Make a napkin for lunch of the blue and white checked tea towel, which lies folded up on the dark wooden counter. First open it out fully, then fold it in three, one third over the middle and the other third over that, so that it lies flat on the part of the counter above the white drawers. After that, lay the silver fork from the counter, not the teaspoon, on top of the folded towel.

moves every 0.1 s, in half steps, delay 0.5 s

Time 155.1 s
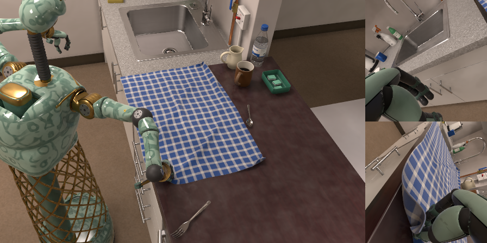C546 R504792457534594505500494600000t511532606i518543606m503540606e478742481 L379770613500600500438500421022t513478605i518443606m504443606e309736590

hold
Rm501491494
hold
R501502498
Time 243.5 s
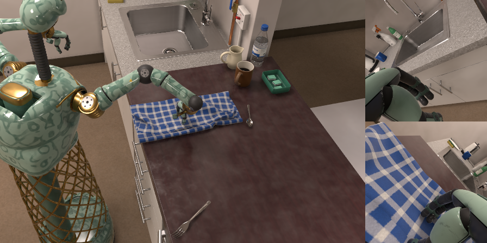C546 R514792533499600502471498596040t513513604i518567605m504566605e478733529 L379770613500600500438500421022t513478605i518443606m504443606e309736590

R503504490t500488499i500505500m500505500
R503504490t500489499i500505500m500506500
R501504489t500490499i500505500m500508500
R501502489t500491498i500505500m500509500
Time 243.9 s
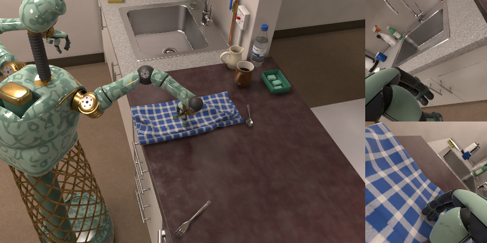C546 R515792531499600502471498596054t513505604i518571605m504571605e478733528 L379770613500600500438500421022t513478605i518443606m504443606e309736590

R503502490i500505500m500509499
R502504492t501493498i500506500m500510499
R500504491t500495499
R500502491t500495499i500504500m499507500
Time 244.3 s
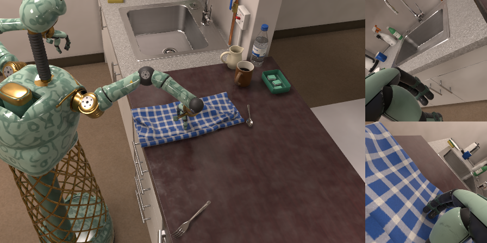C546 R515792530499600502471498596069t513495604i518577605m504577605e479733527 L379770613500600500438500421022t513478605i518443606m504443606e309736590

R500502491i500504500m499505500
R501502489t501496498i500505499m500506500
R501502489i500505498
R500504491i500503499m500503500
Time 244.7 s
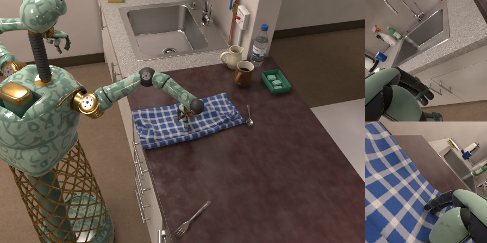C546 R515792529499600502471498596081t513489603i518584605m504588604e479734526 L379770613500600500438500421022t513478605i518443606m504443606e309736590

Rt501499500i500501500m500501500
Rt501500500m500499500
Rt500501500m500498500
Rm500497501
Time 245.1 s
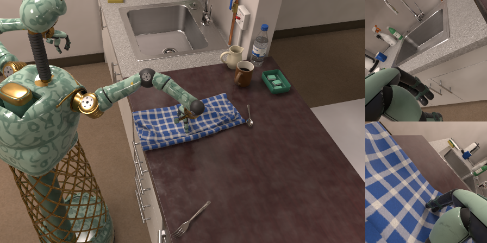C546 R516792527499600502471498596081t513486602i518588604m503594605e480734525 L379770613500600500438500421022t513478605i518443606m504443606e309736590

Rt500502500m500496501
Rt500504501
Rt500505501m500495501
Rt500506502
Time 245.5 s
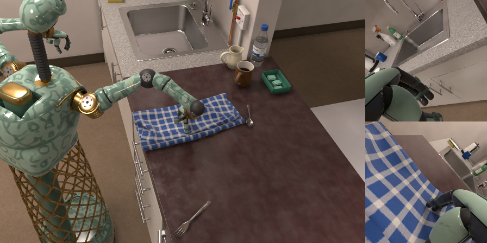C546 R516792527499600502471498596081t514486602i518589604m503594604e480734525 L379770613500600500438500421022t513478605i518443606m504443606e309736590

Rt500507502m500495501
Rt500508502m501495501
Rt500509502m501495501
Rt500509502m501495501
Rt500508502
hold
Rt500506501
R501504498t500505501m500497500
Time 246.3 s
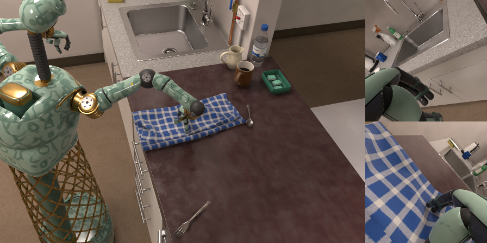C546 R516792527499600502471498596081t513491603i518589604m503591605e480734525 L379770613500600500438500421022t513478605i518443606m504443606e309736590

Rt500504500
Rt500502500m499497500
Rt500501500m499498501
Rt499500499
Rm499499501
Rm499500500
Rt500501500
hold
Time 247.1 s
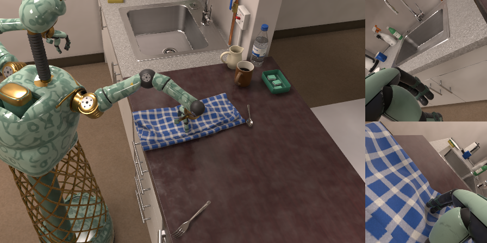C546 R516792527499600502471498596081t513493603i518589604m504588605e480734525 L379770613500600500438500421022t513478605i518443606m504443606e309736590

Rm500501500
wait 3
Rm500501500
hold
hold
Rm500501500
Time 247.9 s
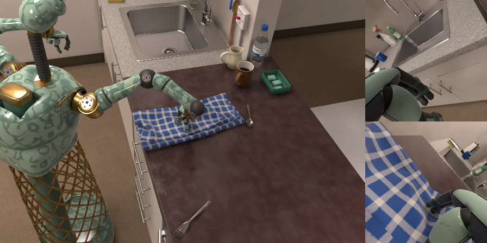C546 R516792527499600502471498596081t513493602i518589604m503590606e480734525 L379770613500600500438500421022t513478605i518443606m504443606e309736590

hold
hold
hold
hold
hold
Rm500501501
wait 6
R498504499m499499500
R498504503
R495504509
R495502513m500500499
R493502517
R492504518
R492502518
R493502517
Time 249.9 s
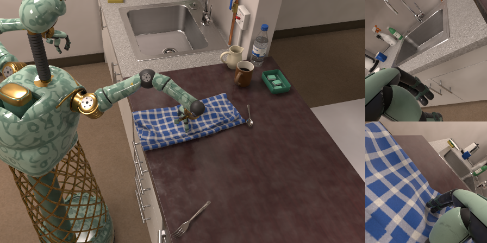C546 R516792528499600502471498596081t513493602i518589604m503589606e480734526 L379770613500600500438500421022t513478605i518443606m504443606e309736590

R493502512
Rm500501501
hold
Rm501502501
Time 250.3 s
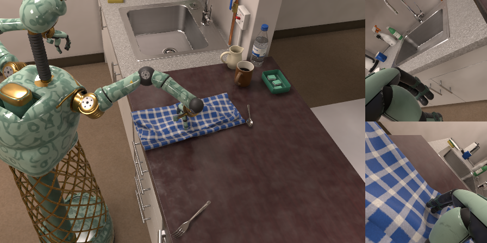C546 R515792532499600502471498596081t513493602i518589604m503589605e478733528 L379770613500600500438500421022t513478605i518443606m504443606e309736590

hold
R499502502 L498500499
hold
hold
hold
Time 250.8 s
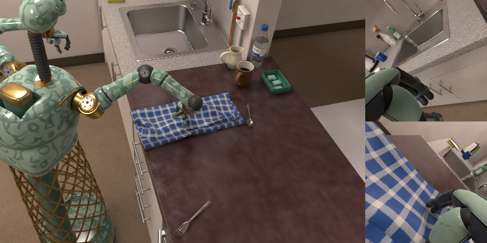C546 R514792533499600502471498596081t513493602i518589604m503589605e477733529 L379770613500600500438500421022t513478605i518443606m504443606e309736590

Rm499500500
hold
R498500499
R498482499m499499499
R497458498t500505503i500495501m500497499
R485444489t500517503i500486501m500489500
R469442478t500517502i500486501m500487501e475454491
R447458464498500499500t500511500i500488500m500487501e467448493
R428478448t500506499i500489500m500488500
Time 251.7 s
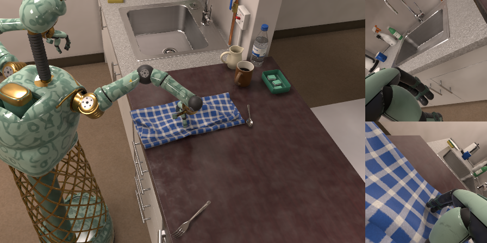C546 R514792534499600502471498596081t513493602i518589604m503590606e477732529 L379770613500600500438500421022t513478605i518443606m504443606e309736590

R419490443t499500500i500496500m500489500
R419494443497498501500t499503500i500495500m500495500
R427494450t500499500i500499500
R438494456497500501500t501511498i500492499m500498499
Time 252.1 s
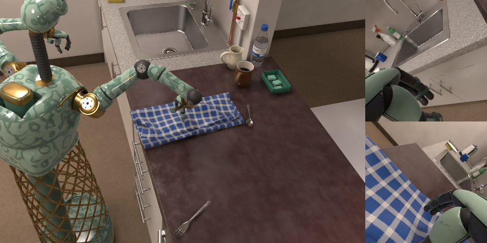C546 R510780531499600502471498596057t513508605i518576605m503579606e471722528 L379770613500600500438500421022t513478605i518443606m504443606e309736590

R459498470t500500499i500498500m500498500
R484500488t500509499i500493499m500495499
Rt500497500i500502500m500499500
hold
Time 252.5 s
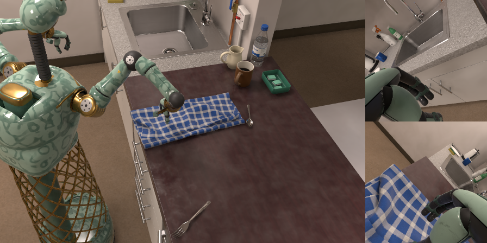C546 R493778519500600501471499596045t512511605i518568605m503568606e464715528 L379770613500600500438500421022t513478605i518443606m504443606e309736590

hold
hold
R497500496
R498500495
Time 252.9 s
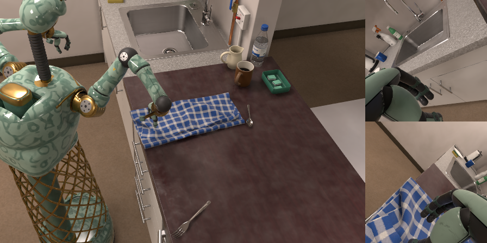C546 R486777514500600500471500596035t513517604i518563605m503565605e463713528 L379770613500600500438500421022t513478605i518443606m504443606e309736590

R500502496
hold
hold
hold
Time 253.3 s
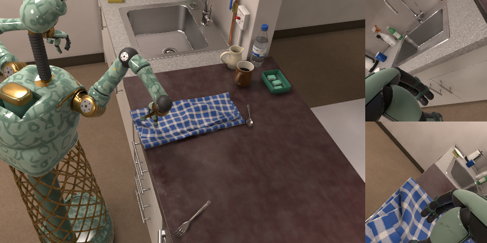C546 R486777514500600500471500596040t513513604i518566605m503566605e463713528 L379770613500600500438500421022t513478605i518443606m504443606e309736590

R514516496t500506500i500494500m500493500
R531534494502502501500t500503500i500498500m500499500
R536540493t501515498i500491499m500496499
R533540493501502498500t500504500i500496500m500495500
R521534496m500496500
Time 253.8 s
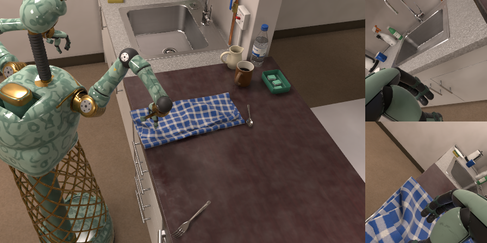C546 R487778514500600500471500596040t513513604i518566605m503566605e463714527 L379770613500600500438500421022t513478605i518443606m504443606e309736590

R508526498t499500501i500497500m500496500
R501524498i500497500m500496500
R497522498t500509498i500494499m500497499
R496512500t502523492i499485496m500492498
